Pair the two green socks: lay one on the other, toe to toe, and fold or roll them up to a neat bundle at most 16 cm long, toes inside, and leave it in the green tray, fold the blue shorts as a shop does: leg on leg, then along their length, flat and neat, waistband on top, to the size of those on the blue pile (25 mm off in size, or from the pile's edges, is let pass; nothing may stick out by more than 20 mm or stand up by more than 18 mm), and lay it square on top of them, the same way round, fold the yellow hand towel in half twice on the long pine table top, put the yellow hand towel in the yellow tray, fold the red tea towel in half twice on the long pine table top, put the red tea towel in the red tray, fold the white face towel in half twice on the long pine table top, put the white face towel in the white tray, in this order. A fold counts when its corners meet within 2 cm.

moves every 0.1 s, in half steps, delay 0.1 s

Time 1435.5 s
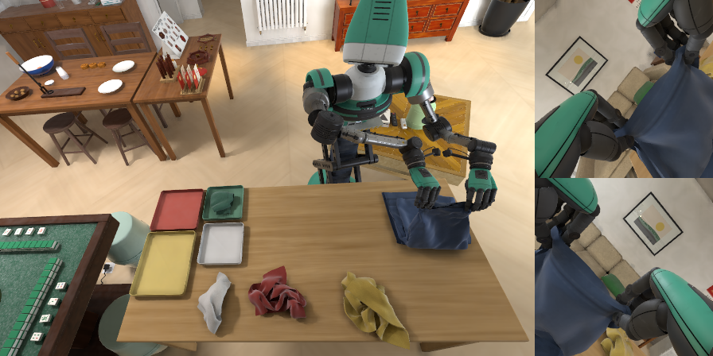C552 R624711378495585447522450417000t518540624i526556627m504549625r488547621l473549610e539656428 L661713374495585447542550576000t515461624i522447627m503450626r487453621l473451609e684725488

R494520541508500499500e496504500 L498518541508502499500
R494524541508500499500e497508499 L496524540508500499500
R498522539508500499500 L498520539506500500500
R498524539507500502500 L498522539506500500500
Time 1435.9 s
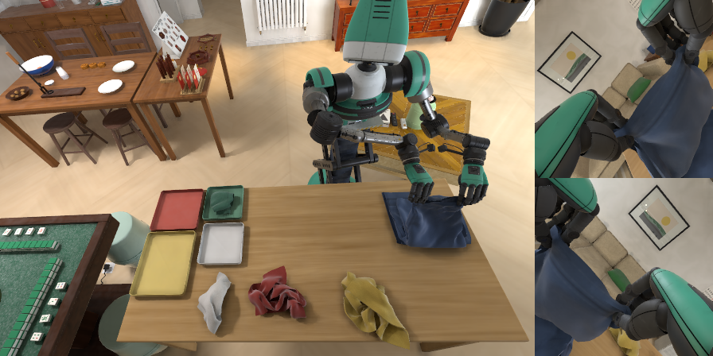C552 R623715386496588452522454414000t518540624i526556627m504549625r488547621l473549610e538656428 L660717383495587452542545578000t515461624i522447627m503450626r487453621l473451609e684727495

R499522539506500500500 L498522539506500500500
R499522539506500500500 L497524537506500500500
R499526537506500500500 L499526537506500500500
R499528537e510510498 L499526537506500500500
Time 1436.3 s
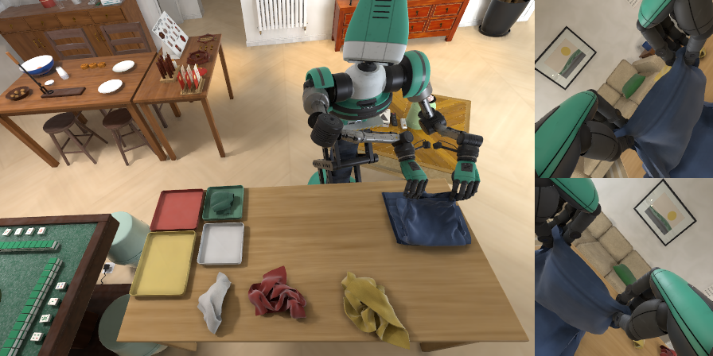C552 R623721395496590456522458412000t518540624i525556627m504548625r488547621l473549610e539659428 L660722391495589455542542580000t515461624i522447627m503450626r487453621l473451609e685729503

R499530537504500500500e510510498 L498526535
R498530535504500500500e510514498 L500528534504500500500
R499530532504500500500e510514498 L499528532504500499500
R499532532504500500500e511518500 L497530533506500498500
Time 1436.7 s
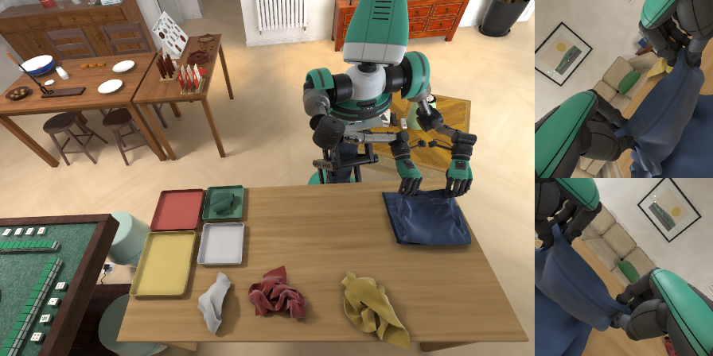C552 R623727402496591459522460411000t518540624i525556627m504548625r488547621l473549610e541661427 L660728399496591458542540582000t515461624i522447627m503450626r487453621l473451609e686731511

R499534530504500499500e511520500 L499530530
R498534529504500499500e511518500 L499530530504500500500
R498540529504498500500e510524498 L499538530
R501534525e509520501 L499534526502498499500
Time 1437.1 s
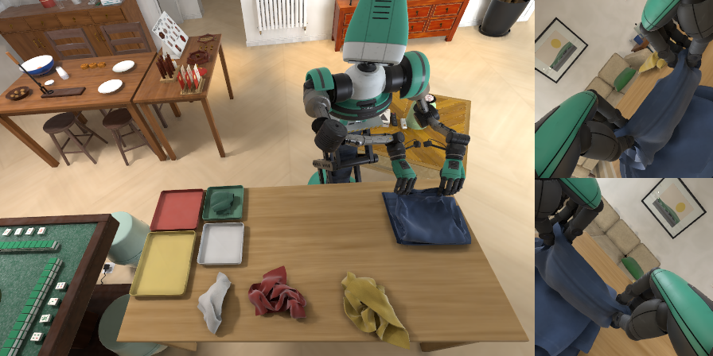C552 R623735409496592461522463410000t518540624i525556627m504548625r488547621l473549610e543665427 L660735406496592461542537583000t515461624i522447627m503450626r487453621l473451609e685731519

R500534522502498499500e509520501 L500532522504498499500
R497526516502498499500e507514502 L501524519
R499524513e504514500 L499522515
R500510506e504506500 L500510506
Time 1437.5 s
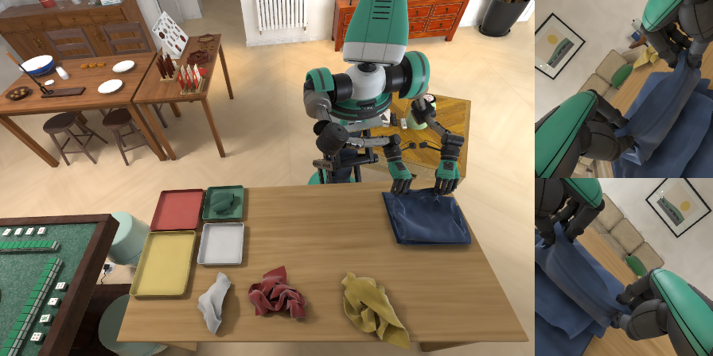C552 R623742413497593463523464410000t518540624i525556627m504548625r488547621l473549610e545670427 L660742410497593462542535584000t515461624i522447627m503450626r487453621l473451609e684732526

hold
hold
hold
hold
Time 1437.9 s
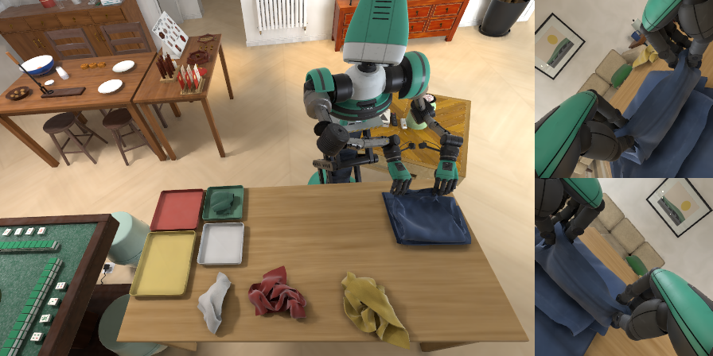C552 R623743413497593463523464410000t518540624i525556627m504548625r488547621l473549610e546670427 L660743410497593462542535584000t515461624i522447627m503450626r487453621l473451609e684732527

R499502503 L499502503
R500504506 L500506504
R499510509 L499510509
R498514511498500501500 L499514513498500501500
R499520515497500499500e503528503 L497520516
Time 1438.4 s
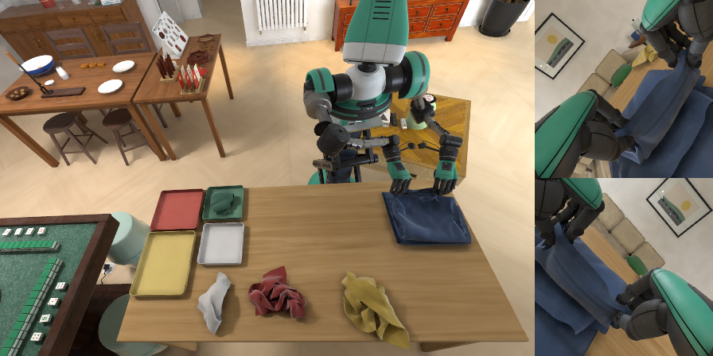C552 R623744414497593463523464410000t518540624i525556627m504548625r488547621l473549610e546671427 L660744411497593462542535584000t515461624i522447627m503450626r487453621l473451609e683732528

R498524518497500499500e500540504 L498526518498500501500
R498526518e503536503 L498526518496500501500
R498528518496500501500e510528505 L498528518
R500526517 L499528515497500499500
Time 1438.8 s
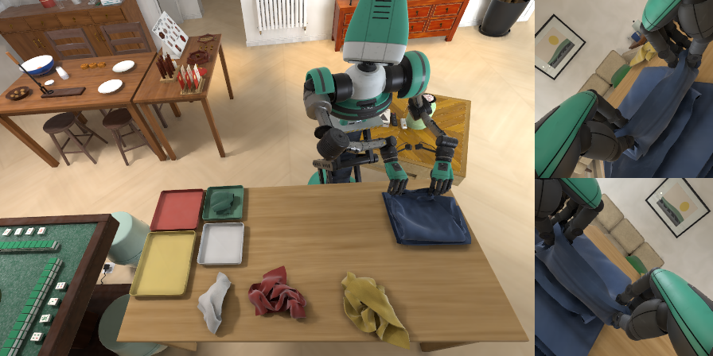C552 R622749418497592461523463410000t518540624i525556627m504548625r488547621l473549610e547678428 L659749415496592460542537583000t515461624i522447627m503450626r487453621l473451609e682731534

R499524515496500500500e505530507 L499526515496500500500
R497528516e496546508 L497528516
R499528513497500499500e495548510 L499526515498500501500
R500524511497500499500e495540510 L500524511498500501500
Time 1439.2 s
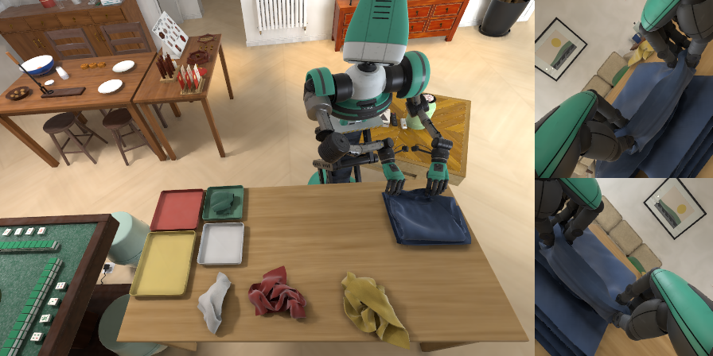C552 R622755421497591458523460411000t518540624i525556627m504548625r488547621l473549610e548685430 L659755418496591458542539582000t515461624i522447627m503450626r487453621l473451609e680730540

R499520509496500501500e497532510 L501520508496500500500
R498514507e496526508 L500516506
R500508504e493520505 L500508504
R499504503 L499504503
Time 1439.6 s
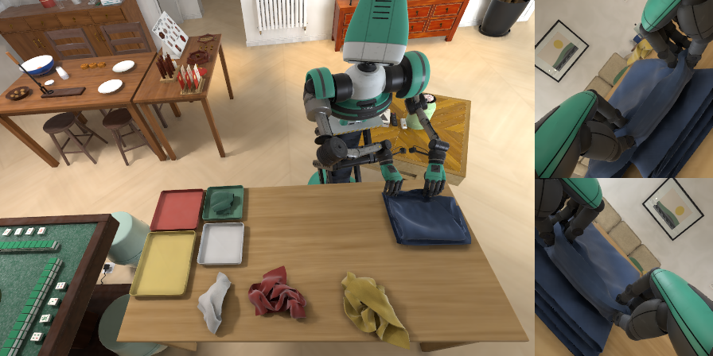C552 R622759423496590456523458412000t518540624i525556627m504548625r488547621l473549610e547692432 L659759420496590456542541581000t515461624i522447627m503450626r487453621l473451609e680729543

hold
hold
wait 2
L499502498
hold
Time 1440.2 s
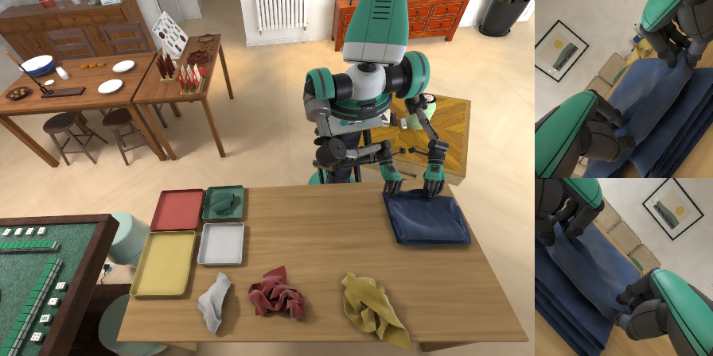C552 R622760423496590456523458412000t518540624i525556627m504548625r488547621l473549610e547694432 L659760420496590456542541581000t515461624i522447627m503450626r487453621l473451609e680729543

R500500500
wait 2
R501500502498500501500 L500502500498500501500
R499502503496500500500e496516506 L499504503496500501500
R500506504492500501500e497524510 L500506504492500501500
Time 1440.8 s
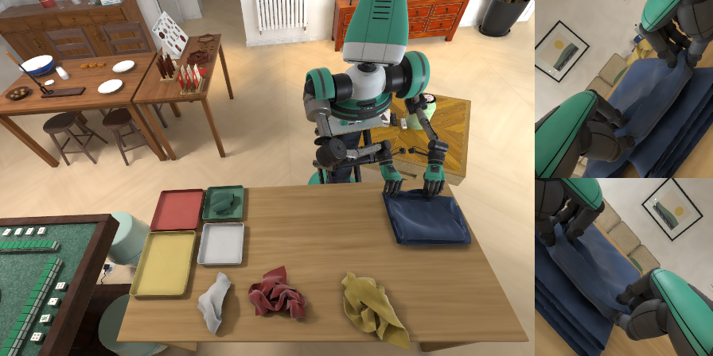C552 R622760423496589455523457413000t518540624i525556627m504548625r488547621l473549610e547694432 L659760420496589455541542581000t515461624i522447627m503450626r487453621l473451609e680729543

R500506506487500500500e502526512 L500506506487500500500
R500508511485500501500e506532515 L501510508484500502500
R500510511483500500500e504536518 L502512510482500503500
R500510511483500500500e506534517 L499512509483500500500
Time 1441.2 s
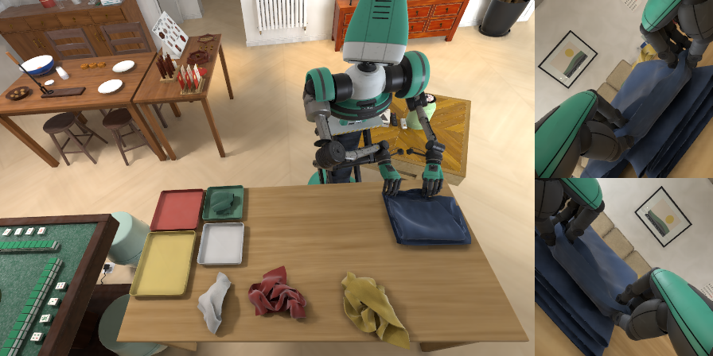C552 R622761424495585447524450417000t518540624i526556627m504548625r488547621l473549610e547700435 L659761421495584447541550576000t515461624i522447627m503450626r487453621l473451609e681727547

R499510509485500501500e506526515 L500512506485500501500
R500508506490498502500e502522512 L501510504490498502500
R501504502494498502500e499516509 L503508503
R500504500498500501500 L500506500498500501500
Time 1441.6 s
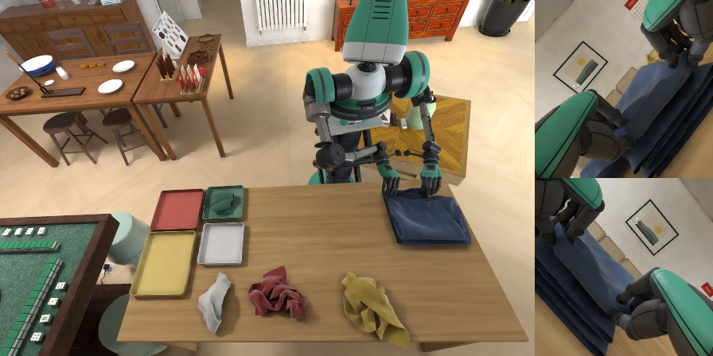C552 R622762426495579439524442422000t518540624i526557627m504549625r488547621l473549610e548705438 L659762423495579439540558571000t515461624i522447627m503450626r487453621l473451609e686722550

hold
R500502500
hold
Ri494478491r500501500 Lt504470485i497522490
Rt500517493i495485494m500499498r499506501l499505500 Lt503479491i498514494m501504496r500494501l498495501
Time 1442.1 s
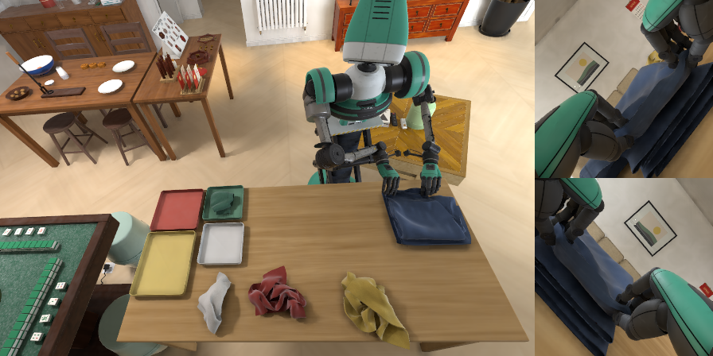C552 R622762426495579438524441423000t518540624i526557627m504549625r488547621l473549610e548707438 L659762423494578438540558571000t515461624i522447627m503450626r487453621l473451609e688721549

Rt499499499i497500498m500511500r500511501l498512501 Lt501499497i499498498m501491499r500489500l498486501
Rt498487501i499510499m500515501r499523502l499519500 Lt500513500i499487499m501483499r500477502l499483500
R500502500500500500500t498484501i498513499m501515500r500518501l500517500 Lt500516501i498484500m501483500r500484500l501483500
Rt499484501i498511498m501515501r500510499l501510499 Lt500517502i499485499m501486500r500489500l501491499
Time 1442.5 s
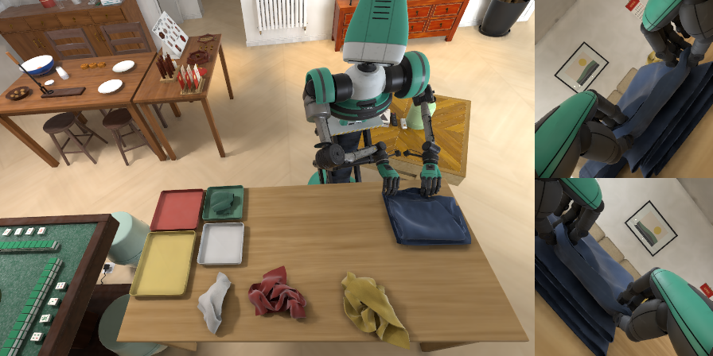C552 R622763426495579439524442423007t516537623i522560627m504557625r487558623l471560610e548707438 L659763423494579439540558571004t515462623i522443626m504442625r487442622l471440610e688721549

Rt499486501i499504499m500507500r501503498l501505499 L500502500t500513501i500494499l501495499
Rt499487501i500499499 Lt500511501i500500499m500499500
Rt499488501m500499500r500501500 Lt500511501m499502500
Rm500499500
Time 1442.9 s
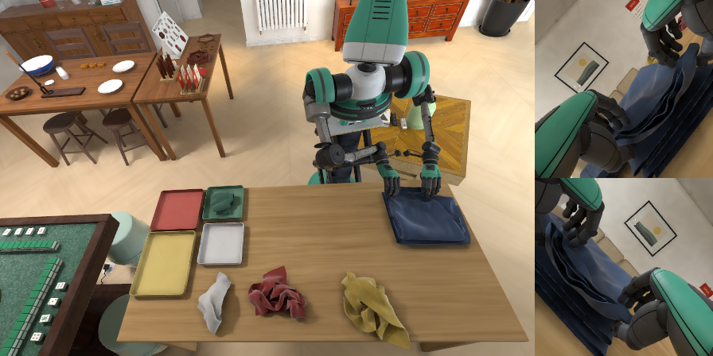C552 R622762426495579439524441423027t515528623i520570625m504569625r488569621l472571609e548707438 L659762423494579438540558571028t515472623i521430625m505429625r487431622l472430609e688721549

Rt499489501 Lt499510502
Rt499489502 Lt499510502m500501500
Lt499510502
Lt499510502
Lt499511502
hold
R498504501 L501504502
R498504505t500490502e492512507 L502504506
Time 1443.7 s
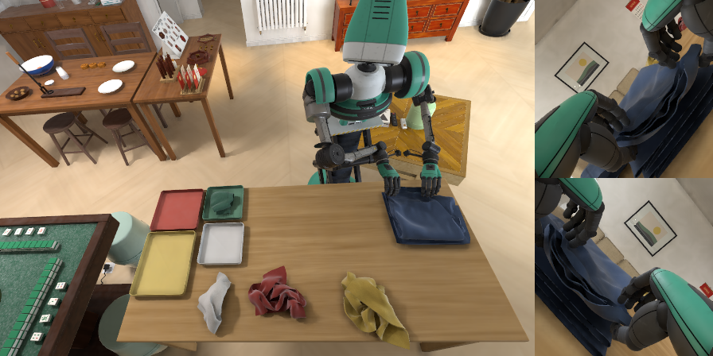C552 R622762426495579439524441423028t515525624i521569625m504569625r487569622l472571609e548707438 L659762423494579438540558571028t515474624i521431625m504432625r487431622l472430609e688721549

R497504510e489520511 L502504510502500499500
R497504516503500501500e489520511 L502504516t499511501
R497502520e491518510 L503502520504500499500
R495498521504500500500e489516511 L506500521t501511501
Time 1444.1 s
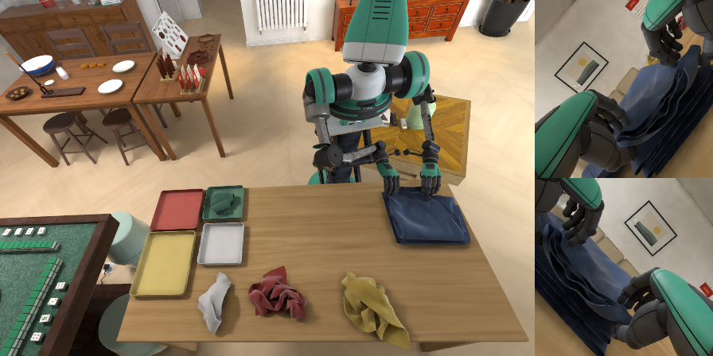C552 R622762428495579439524442422028t515526624i521569625m504569625r487569622l472571609e547710440 L659762424495579439540558571028t514475624i521431625m504432625r487431622l472430609e688720551

R496494518504500499500t500501500e488514509 L503498520506500500500
R497490516504500499500t500507499e488512509 L503496518506500500500t502504501i500499500r500501499l500501500
R497488516506500500500t500508499e488512509 L503488514506500500500t501488499i500502500m500501500r500505499l500505500
R497486514506500500500t500506499e488510507 L502484512506500500500t501479496i500505499m500503499
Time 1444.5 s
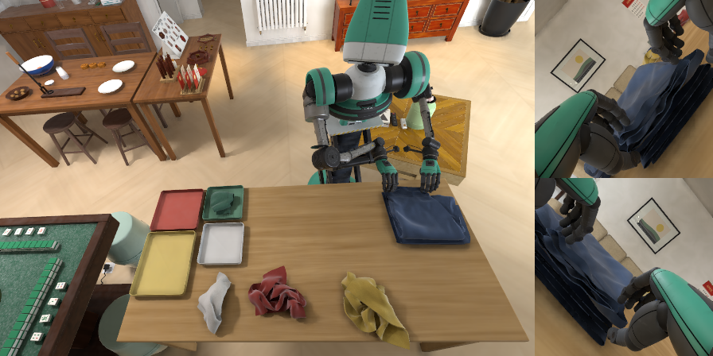C552 R621761432495581441524444421034t515520625i521569625m504569625r487569622l472571609e544713442 L660762429495581442540555573038t515484625i521431625m504432625r487432622l472430609e686719555

R496482512508500499500e485508506 L502482512508500499500t502476494i500508498m500505498
R497480510508500499500e484508504 L503478509508500499500t500501500i500499500m500499500r500496500l500496500
R496480508508500499500e487508505 L503480507508500499500i500496501
R498484505508500499500e487510505 L502484506508500499500
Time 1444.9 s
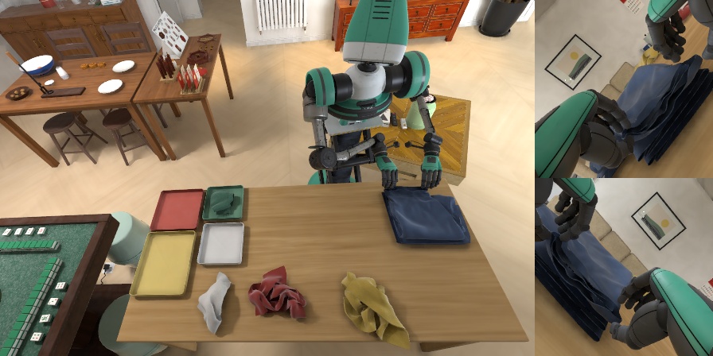C552 R621758435496584446524449418029t515525625i521569625m504569625r487569622l472571609e541714443 L661758431496584446541551576012t516463621i521437624m504435624r487435621l472434609e683719557

R499486503e488510509 L501486504506500500500
R499492503503500501500e493510509 L501492502
hold
R500500500 L500498500
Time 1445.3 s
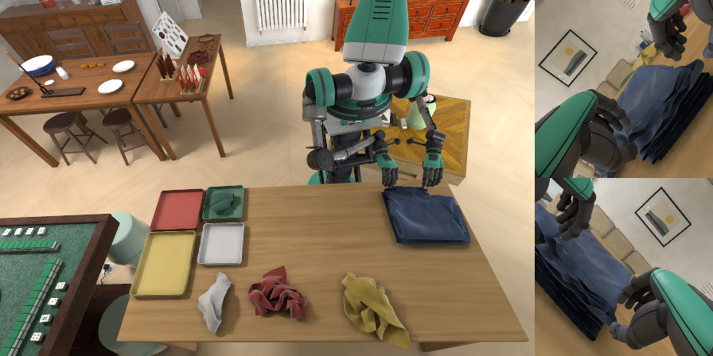C552 R620755436496586450524452415028t515525624i521569625m504569625r487569622l472571609e539717445 L661755432496586450541547578028t515474624i521432625m504432625r487431621l472429609e682720558

hold
hold
R499494496501498497500 L503494497503500501500
R498486490502496495500 L507488491504502505500
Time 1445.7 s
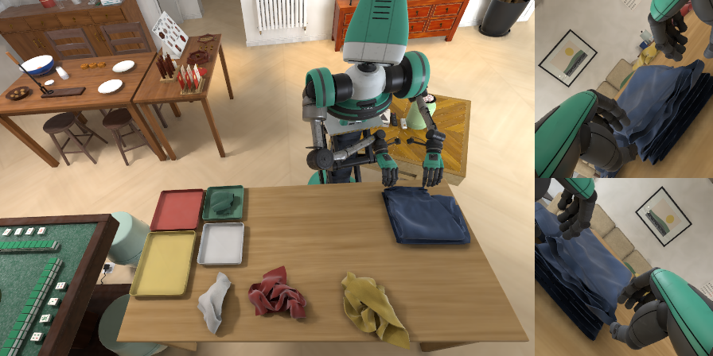C552 R620755436496587450524452415028t515525624i521569625m504569625r487569622l472571609e539717445 L661755432496586450541547578028t515474624i521432625m504432625r487431621l472429609e682720558

R500478477505492490500 L513476482506504511500
R500468466508488486500 L516468475509504514500
R500462455510484486500 L519462465512504515500
R502462448510484486500 L521462458512504515500
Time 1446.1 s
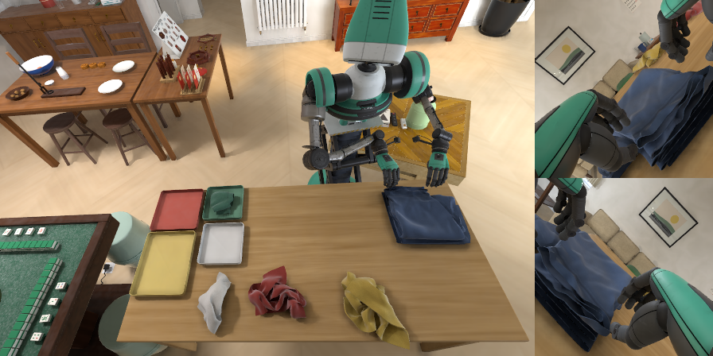C552 R620751432504588453526454415028t515525624i521569625m504569625r487569622l472571609e533714442 L663750429489588454540546579028t515474624i521432625m504432625r487431621l472429609e687719553

R504474443507488489500e460466483 L520474452508502510500
R507486440504494494500e475470486 L517488449506500504500
R510494436504496499500e488478490 L512496446
R510498436504496500500e492482490 L511498443503498501500
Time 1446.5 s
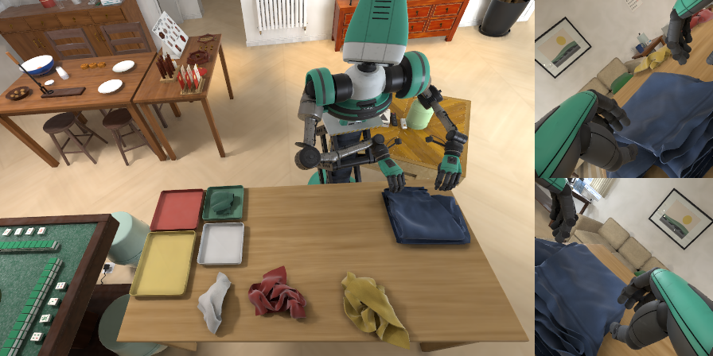C552 R622745420514590459530456415028t515525624i521569625m504569625r487569622l472571609e524707439 L667745419482590461538543582028t515474624i521432625m504432625r487431621l472429609e695720540

R510500436e497484491 L511500438503496501500
R510498436502498499500e501484491 L512498434502494499500
R513498433502498499500e504484492 L512498434501492497500
R513500433e507486491 L510500434499492498500
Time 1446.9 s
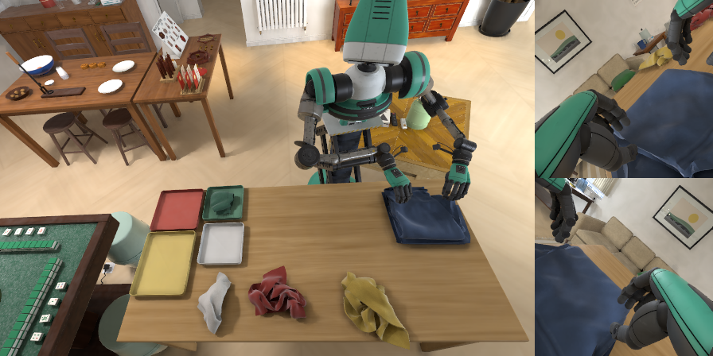C552 R624745406515591461532458415028t515525624i521569625m504569625r487569622l472571609e524703437 L669745406482591462536542584028t515474624i521432625m504432625r487431621l472429609e696722526

R512496440500498500500 L509498439499492498500
R509498450 L509500450499492498500
R506498464 L506498466499492498500
R503498480 L503498480
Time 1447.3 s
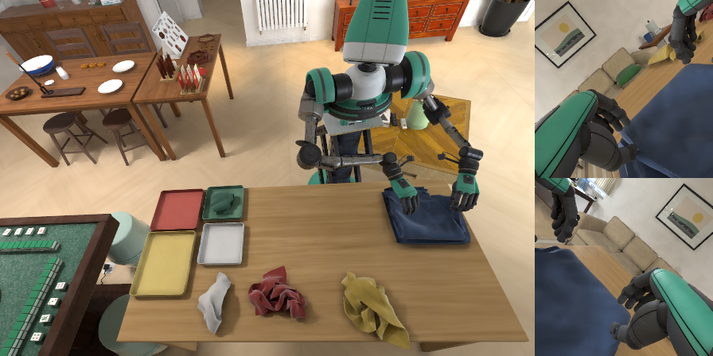C552 R627745393515591462533459415028t515525624i521569625m504569625r487569622l472571609e526701435 L672745393486591462531541586028t515474624i521432625m504432625r487431621l472429609e694725514

R501498491 L503498490
L501500497
hold
hold
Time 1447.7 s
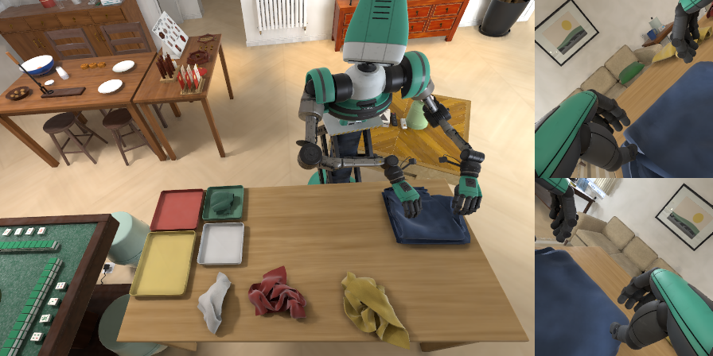C552 R627745390515591462533459415028t515525624i521569625m504569625r487569622l472571609e526700435 L672745390487591461530541586028t515474624i521432625m504432625r487431621l472429609e693725511

Lt504499500i501496501m500499501
Lt527487498i502476500m500486504r500495502l500499500
Lt547467485i503452492m500460503r499477503l497490500
Lt548448469i504438478m500431487r497447493l492472495
Lt523440457i504452475m501433476r496434478l490461487
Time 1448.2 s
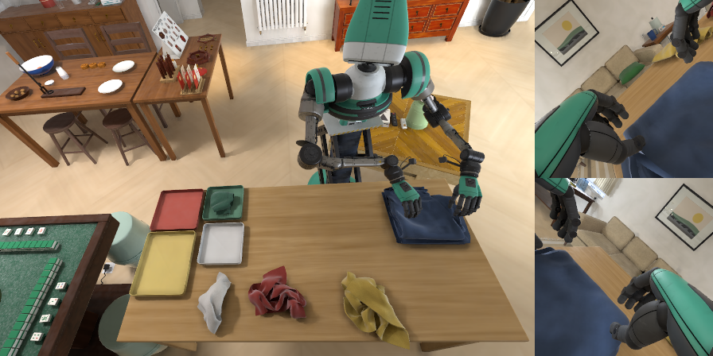C552 R627745390515591462533459415028t515525624i521569625m504569625r487569622l472571609e526700435 L672745390487591461530541586036t540464623i523409625m504417629r487424623l472427609e693725512

Lt497450462i502475483m501458478r497452478l492463481
Lt486470476i501491492m501485489l495474482
Lt489487490i501494494m500493492r499492492
Lt493496498i501495495r499495494l499494494
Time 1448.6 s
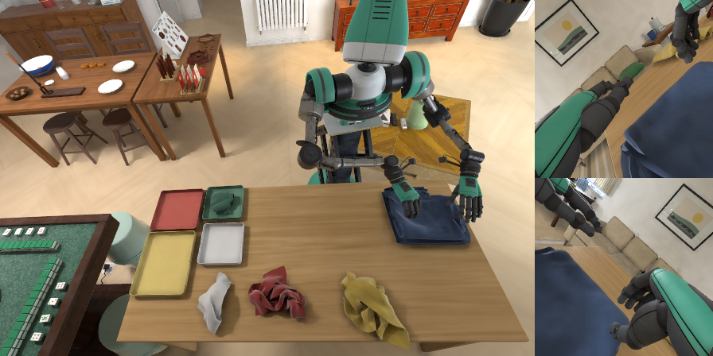C552 R627745390515591462533459415028t515525624i521569625m504569625r487569622l472571609e526700435 L672745390487591461530541586029t562400576i526362602m505352607r483361603l461383592e693725512

Rt504502500i500504501m500501500 Ll500498497
Rt528514498i502524500m500513504r500505501l500501500 Ll500498497
Rt547533485i504552490m500542503r498524502l497510500 Lm500499500r500499499l500499498
Rt548551469i505562477m500570487r497553493l492528495 Ll500500499
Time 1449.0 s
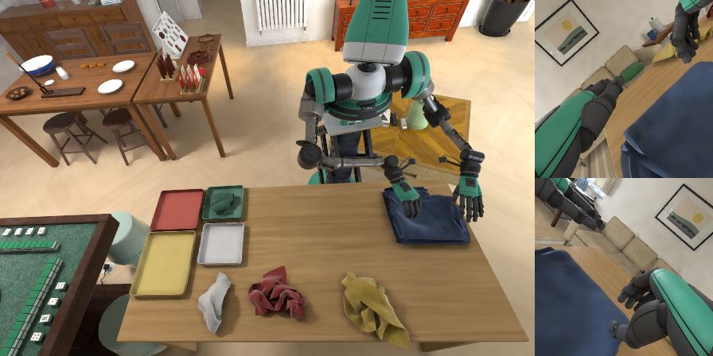C552 R627745390515591462533459415030t522528625i521575626m504571626r487570622l472571609e526700435 L672745390487591461530541586030t555396574i527357597m504347602r482356598l460377585e693725512

Rt523560457i504546477m500567476r496565478l490539486
Rt497550462i502523484m501543475r497547478l492536481 Ll500500501
Rt487530476i501509492l495525482
Rt488512492i501506493m500507493r499509491
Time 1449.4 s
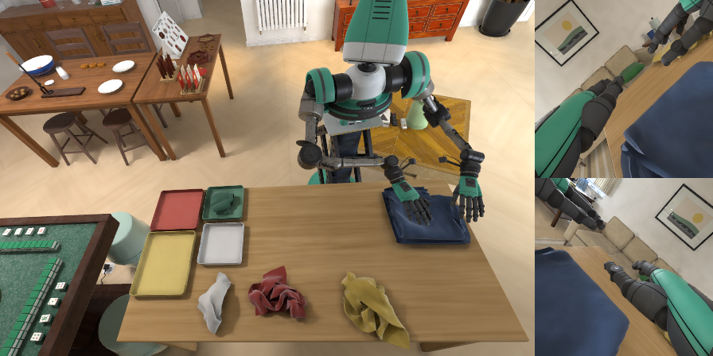C552 R627745390515591462533459415036t569591583i526637604m504647609r483635607l463609598e526700435 L672745390487591461530541586030t555396574i527357597m504346602r482355597l460377584e693725512

Rt493504499r500506494l499506494 Ll500501500
R500504500 L500502500
R500510500501500502500 L500508500
R498520501503500501500t499501499i500501500 L500520500502500499500l500501501
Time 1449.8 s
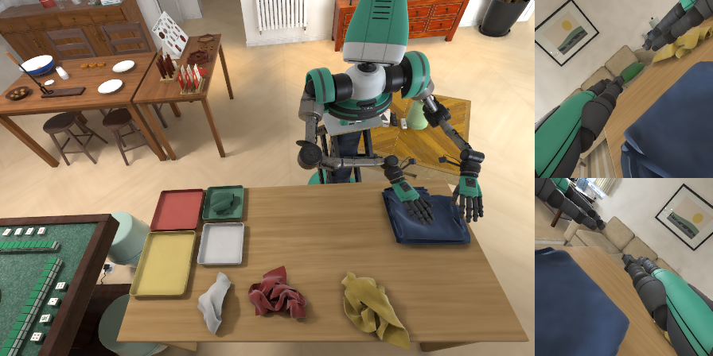C552 R627745390515591462533459415030t556603575i527643597m504654602r483645597l461622586e526701435 L672745390487591461530541586030t555396574i527357597m504346602r482355597l460378587e693725512

R496532501504500500500 L499534498504500499500l500498497
R494544500505500502500t501500499e501510504 L499544498506500498500
R494554500505500502500e504512505 L499550498506500498500l499497496
R494554500505500502500e505514507 L499554498506500498500
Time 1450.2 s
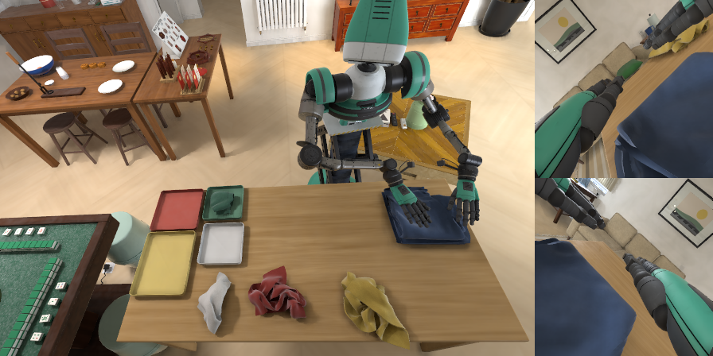C552 R626752390514592464533462414030t556604574i527644597m504654602r483645597l461622586e526702436 L672752390488592464530538587030t555396574i527357597m504346602r482355597l461380589e692726511

R494550502505500502500t499500500e503516509 L499550498506500498500
R496544500e505514509 L498544501
R498540501502500499500 L499538503
R498534501 L501534502
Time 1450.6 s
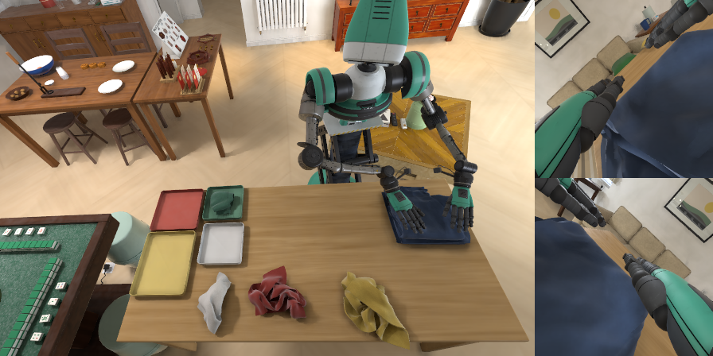C552 R625763390512594467534465413030t555604574i527644597m504654602r483645597l461622586e528706438 L672763390489594467531535589030t555396574i527357597m504346602r482355597l460380588e690727510

R500530500 L502530499
R500528500 L500528500
R501528502 L498526501
R500526500 L498526501
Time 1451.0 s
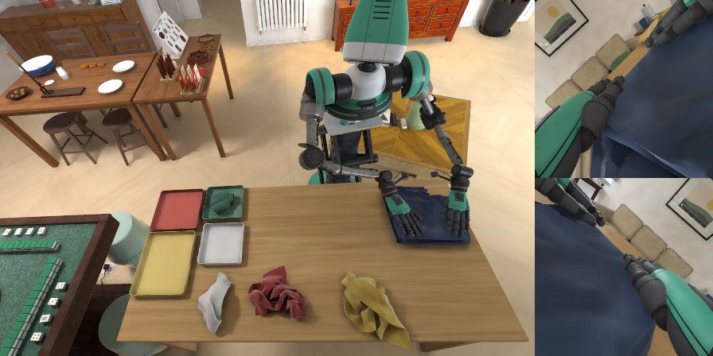C552 R625770390513594468534466412030t555604574i527644597m504654602r483645597l461622586e529708439 L672770390489594467531535589030t555396574i527357597m504346602r482355597l460380588e689728510

R500520500 L500524500
R498518501 L500518500
R498516501 L500516500502500499500
R500512500 L500512500
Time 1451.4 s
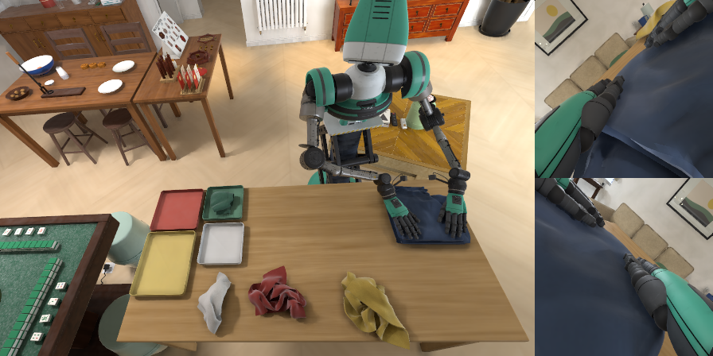C552 R625774390513594468534465412030t555604574i527644597m504654602r483645597l461622586e530711441 L672775390489594467531535589030t555396574i527356597m504346602r482355597l460379588e687729510

R500508500r499499501 L500508500
R500506500i500500499m500499500e503496497 L501506502
Li500502502
hold
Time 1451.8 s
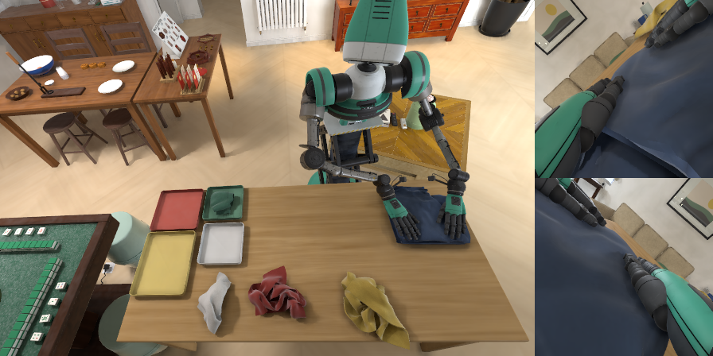C552 R625776391513594468534465413030t555604574i527644597m504654602r482646596l461623586e530711441 L672776390489594467531535589031t555396574i527355595m504346601r482355597l460379588e687729509

Rm501500500r500498502 Li500503503m500501501
Ri500499500 Li499503504l500501501
Ri500499501 Ll500498497
Li499504504
Ri499499502 Li500504504m500501501
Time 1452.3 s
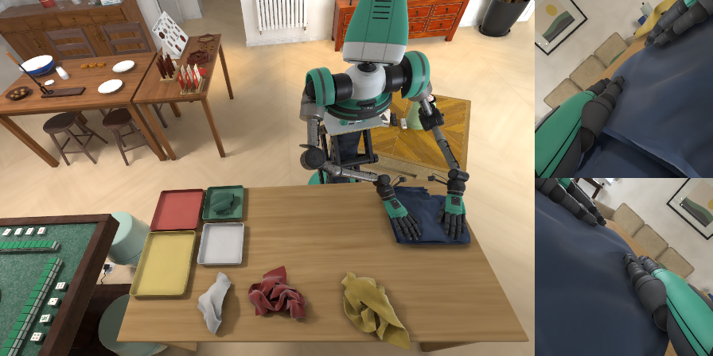C552 R625776390513594468534465413030t555604574i527644596m505653602r483645597l461623586e531711441 L672776390489594467531535589031t555396574i526355595m505346602r482355597l461380589e687729510

Rm499500500r499498502 Li500504504
hold
Rr499498503
Li500504505
Rr500498503 Lm499501501
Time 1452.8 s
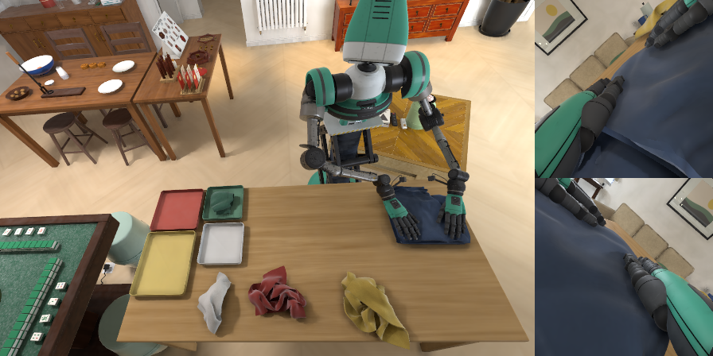C552 R625776391513594468534465413029t555604574i526643597m504653602r482645597l461623586e531711441 L672776390489594467531535589030t555396574i527356596m505347602r482355597l461379588e687729510

Ri500499501
Rm501500500
R500500500 L500502500
R500496500 L500498500
R500486500i501500500 L500488500500500500500
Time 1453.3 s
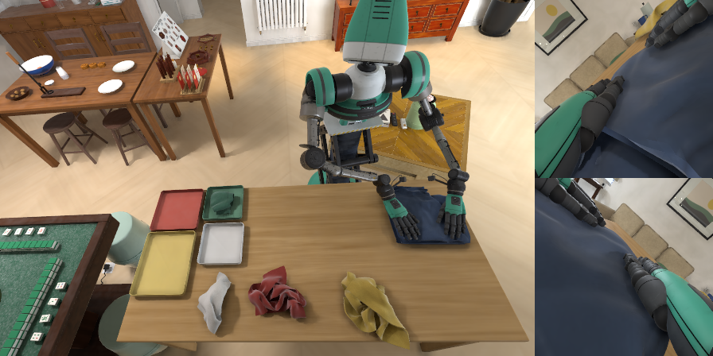C552 R625776391513594467534465413029t555604574i526643597m505653602r482645598l461622586e531711441 L672776390489594467531535589030t555396574i527357597m504347602r482355597l461379588e687729510

R500476500500500500500 L503476501
R500466500 L503466501m501500500
R500458500497500499500r500500499 L500456500498500501500i500500499m501499499
R499452498r500501498 L498452501i500497497e502500506
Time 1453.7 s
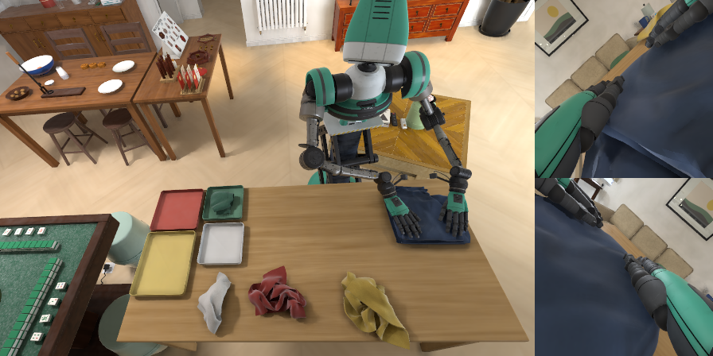C552 R625771391513594467534465413029t555604574i527643597m505653602r482643600l461622586e529709440 L672771390489594467531535589028t555396574i527360601m504347603r482355597l461379588e688729510

R499450498r500502498 L499452503498500501500e504500505
R500456500497500499500 L498456501498500501500i500498498
R501462502e495482491 L500462500498500501500l500501501
R501472502 L500472500i500500499l499498497
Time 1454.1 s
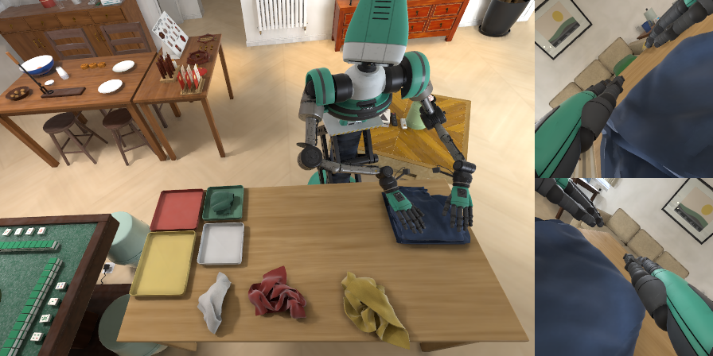C552 R625761390514593465533463413029t555604574i527643597m505653602r482645597l461622586e527707438 L672761390488593465530537588030t555396574i527357598m505347602r482355597l461379588e689728511

R500480500 L500482500
R500490500 L500490500
hold
L500498500
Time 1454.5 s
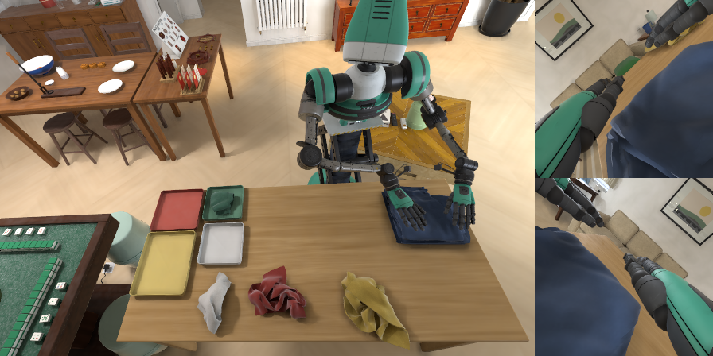C552 R625757391514593465533463413029t555604574i527643597m505653602r482645598l461622586e526704437 L672758390488593465530537588030t555396574i527357597m505347602r482355597l460379588e690727511

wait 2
R500502500 L496502500
R499504498 L489504498500502500500
R497510497503500501500 L477510496502504499500
R494514496 L467514493502506499500
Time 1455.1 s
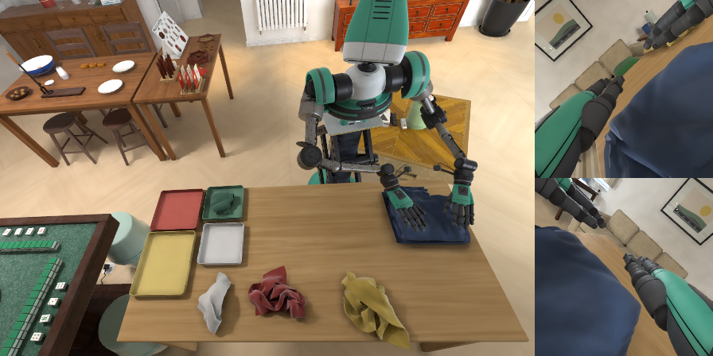C552 R625758390514593465533463413029t555604574i527643597m505653602r482645598l461622586e526704437 L670758390488593465531537588030t555396574i527357597m505347602r482355597l460379588e690727511

R494518496503500501500 L461518493504508499500
R494522496503500501500 L461520493504508499500
R497522497503500501500 L471522496
R497522499 L484524497500502500500
